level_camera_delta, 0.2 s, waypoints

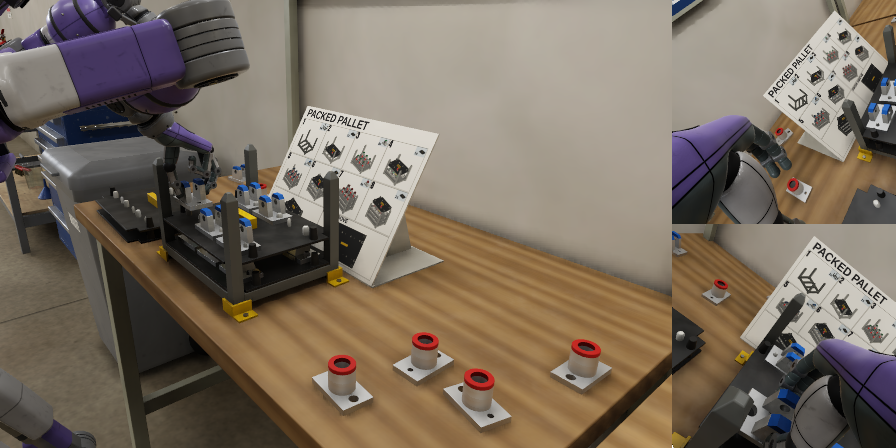R -276 299 964, 0 100 -1, 78 1 63, 34, tips 14 22 124, 24 70 125, 7 71 125, -10 43 56. L -362 143 1236, 0 100 0, -99 0 -12, 53, tips 15 -13 125, 24 -81 125, 7 -81 125, -10 -40 66. Base. Camera 451, 0 36 93, 100 0 0

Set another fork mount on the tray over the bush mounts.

R500508501501501500485t503532489i498483495m499485495r500500500 L500500500500500500499t500501500i500500500m500500500r500500500 B500500500
